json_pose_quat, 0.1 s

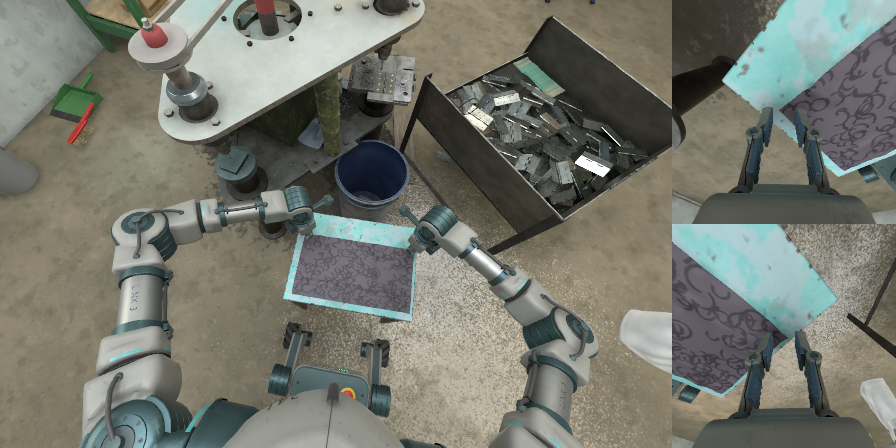R 555 -189 517, -1 -1 -100, 72 -70 0, 29. L 549 156 517, 0 1 -100, -70 -71 -1, 29. Base. Head 10 69. Camera 281 10 1351, 35 6 -93, 17 -98 0
{"right": {"position": [0.555, -0.189, 0.517], "rotation": [0.004, 0.921, 0.390, -0.005], "gripper": 0.029}, "left": {"position": [0.549, 0.156, 0.517], "rotation": [0.004, -0.926, 0.378, 0.001], "gripper": 0.029}, "base": [0.000, 0.000, 0.000], "head": [0.175, 1.200]}

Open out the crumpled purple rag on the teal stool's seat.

{"right": {"position": [0.555, -0.189, 0.508], "rotation": [0.004, 0.921, 0.390, -0.002]}, "left": {"position": [0.548, 0.156, 0.509], "rotation": [0.003, -0.925, 0.379, -0.001]}}
